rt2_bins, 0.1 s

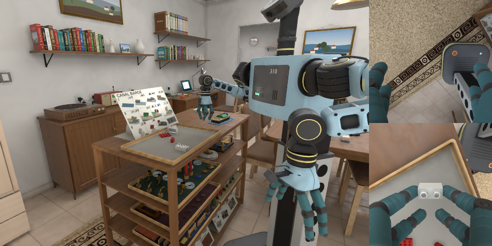R 184 -452 106, 1 1 -100, -21 98 1, 27, tips 18 -22 131, 19 22 131, -19 14 129, -19 -14 129. L 282 343 69, 0 0 -100, 0 -100 0, 112, tips 19 66 131, 19 -66 131, -19 -66 131, -19 66 131. Base. Camera 655 675 421, -28 -92 -27, -96 29 -2

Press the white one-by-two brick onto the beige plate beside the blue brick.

0 120 121 129 128 128 114 227 128 129 128 128 127 128 128 128 128 128 128 128 128 128 128 128 128 128 0 128 128 128 128 128 128 128 128 128 128 128 128 128 128 128
